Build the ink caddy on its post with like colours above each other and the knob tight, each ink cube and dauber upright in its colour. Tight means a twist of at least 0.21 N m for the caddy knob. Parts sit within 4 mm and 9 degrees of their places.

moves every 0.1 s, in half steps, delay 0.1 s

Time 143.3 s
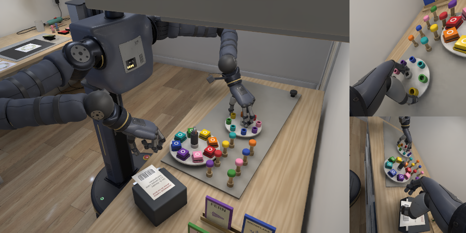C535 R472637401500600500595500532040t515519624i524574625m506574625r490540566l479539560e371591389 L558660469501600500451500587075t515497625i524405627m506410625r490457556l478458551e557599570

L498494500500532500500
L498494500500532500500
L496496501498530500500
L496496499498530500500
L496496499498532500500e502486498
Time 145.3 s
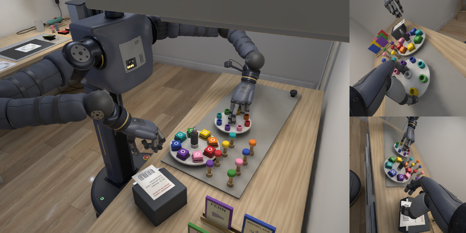C535 R472637401500600500595500532040t515519624i524574625m506574625r490540566l479539560e371591389 L555656469499600498557502582074t515497624i523405627m506410625r490457556l478458551e558599564

L498496500500514500500
L498498500500510500500
L498500500500508500500
hold
L500500500500502500500
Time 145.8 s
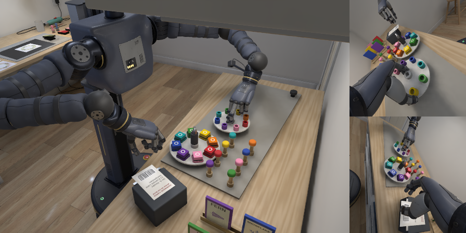C535 R472637401500600500595500532040t515519624i524574625m506574625r490540566l479539560e371591389 L555655468499600498565502576074t515497624i523405627m506410625r490457556l478458551e559599562

hold
hold
L500504500
L500508500
L500518500
L500524500
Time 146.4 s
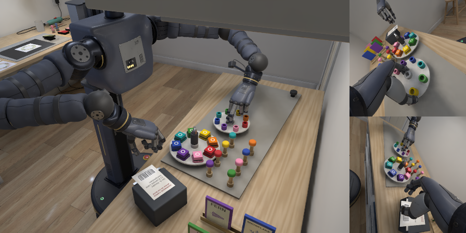C535 R472637401500600500595500532040t515519624i524574625m506574625r490540566l479539560e371591389 L555657468499600498565502576074t515497624i523405627m506410625r490457556l478458551e559600562

L500526500
L500524500
L500518500
L500508500
L498502500
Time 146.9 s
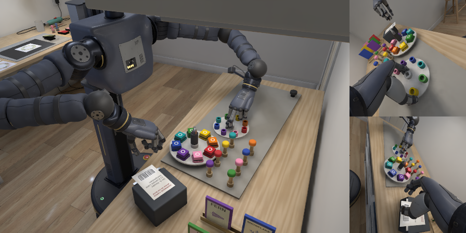C535 R472637401500600500595500532040t515519624i524574625m506574625r490540566l479539560e371591389 L555663468499600498565502576074t515497624i523405627m506410625r490457556l478458551e558603561

hold
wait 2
Lt500491500i499502500m501507499
Lt500501500i500499500m500501500
Lt500501500i500498500m500498500
Lt500502500m500497500
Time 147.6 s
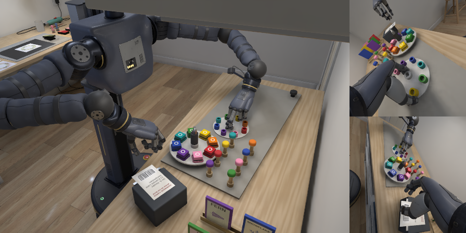C535 R472637401500600500595500532040t515519624i524574625m506574625r490540566l479539560e371591389 L555663468499600498565502576078t515500624i523405627m506410626r490457556l478458551e558603561

Lt500502500m500496500
L500500500t500508500i500497499m500490500r500501502l500501501
Lt500507500i500494498r500504504l501503503
Li500493498r500501505l500501504
Lr500501503l500501503
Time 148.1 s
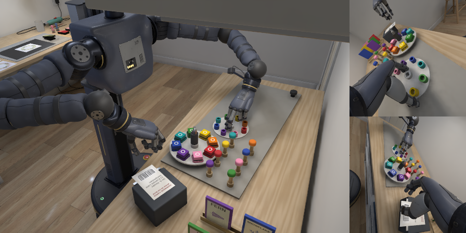C535 R472637401500600500595500532040t515519624i524574625m506574625r490540566l479539560e371591389 L555663468499600498565502576094t515508624i523398625m506399626r490459559l478460553e558603561

Li501500500r500499505l501501506
L500498500i500503501m501500500
L500492500
L500484500i500501500r500500502
L500476502
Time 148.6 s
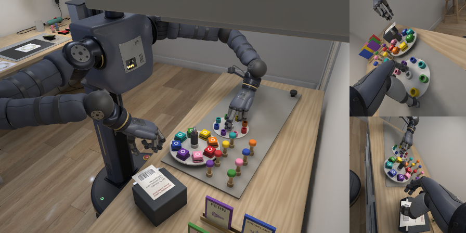C535 R472637401500600500595500532040t515519624i524574625m506574625r490540566l479539560e371591389 L555662468499600498565502576094t515508624i523399626m507399626r490459564l479461559e558602562

L500474500r500501501
L500480500r500501501
L500488500e502488498
L500494500
hold
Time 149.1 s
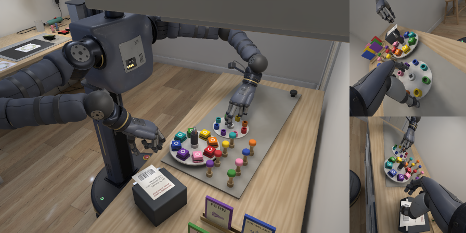C535 R472637401500600500595500532040t515519624i524574625m506574625r490540566l479539560e371590389 L555657468499600498565502576094t515508624i524399625m507399626r490460566l479461559e559600562

hold
hold
R505498503t501502500i500499500 Lt500491500i500508500m500508500
R512494508t501509499i499496500m500497500r500500499l500500499 Lt500487500i500512500m500511500
R522490515500496500500t500502500i500499500m500499500r501500500l500501500 Lt500488500i500511500m500511500
R534484523500494500500t500509498i499496499m500495499r500500498l500501499 Lt500489500i500510500m500512500
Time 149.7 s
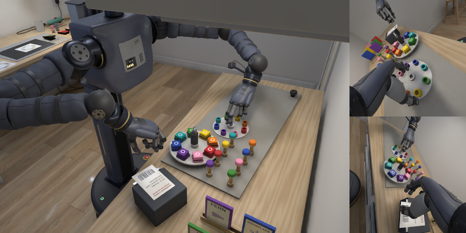C535 R473636402500600500595500532033t515524624i524572625m506572625r490540566l479539559e373593388 L555657468499600498565502576074t515498624i524409626m507408626r490460566l479461559e559600562

R546478530500492500500t500499500i500499500m500498500r500500501l500500501 Lt500487500i500511500m500512500
R556474538500490500500t500505500i500497500m500498500r500500499l500499500e580548473 Lt500487500i500511500m500512500
R568474548500490500500t501510498i500494499m500496499r500501498l500500498 Lt500489500i500511500m500512500
R577476556500490500500t500497501i500501501m500501501r500500501l501500500 Lt500501500i500501500m500501500
R580482564500490500500i500503501m500502501r500500501l500500501 Lt501496499i500503499m500504499r500500499
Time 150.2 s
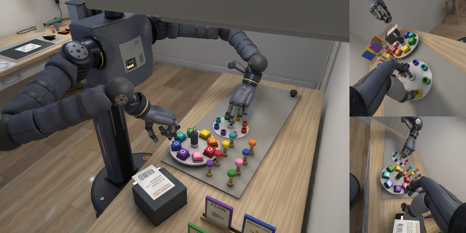C535 R488630412500600500592500540020t516532623i523566624m506568624r490540564l478539558e397606382 L555657468499600498565502576040t515481625i524425626m507426626r490460566l479461559e559600562

R581490568500490500500r500500502 L500500502500498502500t500499500i500504500m500504500r499500500
R579496568500492500500i500501500 L501500506500494502500t500496500r500500501
R579500566500492500500 L504500507498490500500t500500501i500501500m499500500r500500501
R578500564500492498500 L506500509498488500500t500491499i500504499m500504499r500500499l500500499
R578498564500492498500 L507500511497484503500t500498500i500501500m500501500r500500499l500500501
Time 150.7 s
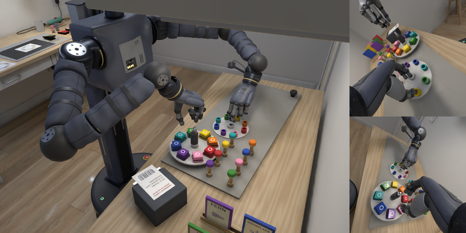C535 R510628429499600500588500548032t515523625i524570626m506571625r490540566l478539560e428613383 L555657469498600498561503579036t515479625i524428625m506428625r490460566l479461559e558600565

R578502564500492498500 L507500511497482503500t500494499i500504500m500504500l500499500
R578510564500492498500 L507498513497482503500t500502500i500499500m500499500r500500501l500500501
R573526557502494498500 L507498513496482501500i500499500
R562544547503496495500 L507500511496482501500m500498500
R546560532503498493500 L506500509498482502500
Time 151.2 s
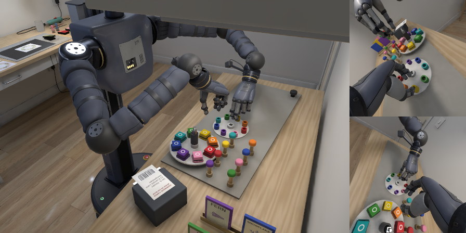C535 R530632446500600501584500554032t515523625i524570626m506571625r490540566l478539560e450616393 L557657472497600494547507588031t515476624i524430625m506430625r490460566l479461560e557600572

R535568519505500493500 L507498511498484502500e495490522
R527572512505500493500 L504504509498488500500
R520574514503500493500 L503512505498490498500
R518570514503500493500 L500516502
R514560509503500495500 L500516500
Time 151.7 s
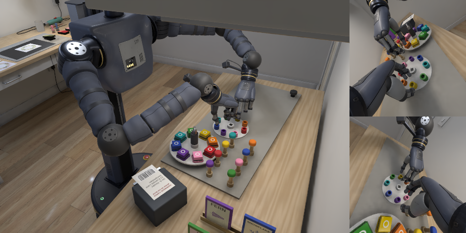C535 R539650451505600504584494554032t515523625i524570626m506571625r490540566l478539560e450626398 L559659474497600492536508593032t515477624i524430625m506430625r490460566l479461560e556600576

R509546504 L500518500
R504534501 L500518500
R500526502 L500514500
R498522502 L500508500
R498516500 L500504500
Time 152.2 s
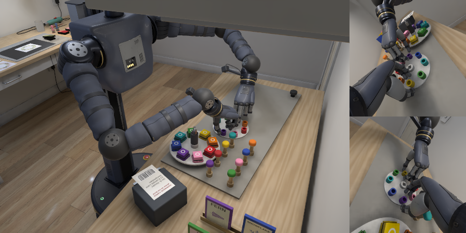C535 R541661452507600505584492554032t515523625i524570626m506571625r490540566l478539560e449630400 L559663474497600492536509593032t515477624i524430625m506430625r490460566l479461560e556601575

R498512498
R498508498
hold
hold
hold
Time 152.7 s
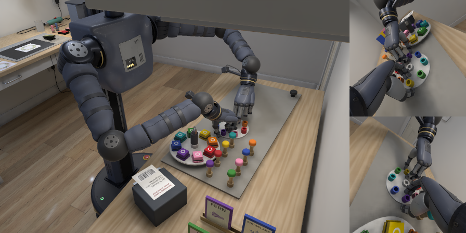C535 R540663452507600505584492554032t515523625i524570626m506571625r490540566l478539560e448631400 L559663474497600492536509593032t515477624i524430625m506430625r490460566l479461560e556601575

Rt500506500i500494500m500495500 Lt500495500i500505500m500505500
hold
Rt500506500i500494500m500494500 Li500505500m500505500
Rt500505500i500494500m500494500 Lt500496500i500505500m500505500
Rt500505500i500494500m500495500 Li500505500m500505500
Rt500505500i500494500m500494500 Lt500501500i500505500m500505500
